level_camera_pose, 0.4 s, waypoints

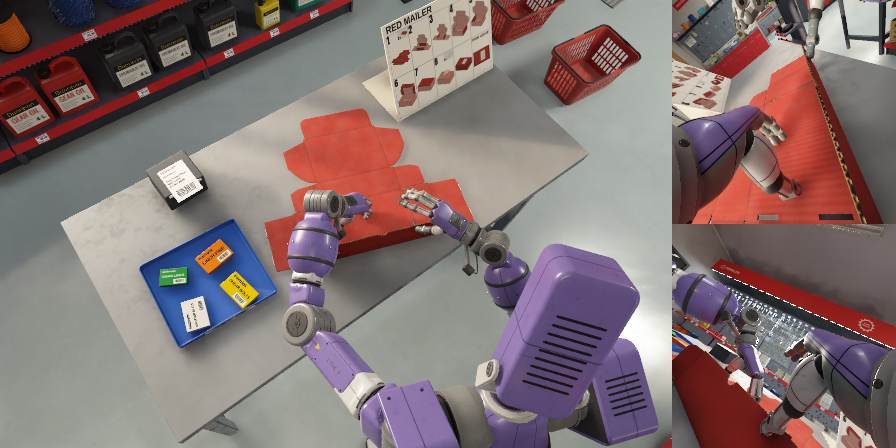R 262 1110 566, -71 58 41, -50 -82 29, 96, tips 15 -10 123, 21 106 124, 4 106 125, -13 107 122. L 119 1218 594, 0 100 0, -82 0 -57, 67, tips 13 -6 124, 21 -88 125, 4 -88 125, -12 -90 122. Base. Camera 1235, 5 90 43, 100 -6 0
R565778391429558541450418529096t500500500i500500500m500500500r500500500 L530804399500600500418500443067t500500500i500500500m500500500r500500500 B500500500

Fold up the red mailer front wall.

R564778394429557541450418529096t498503500 L530807398500600499418499443068t502500500m500500501
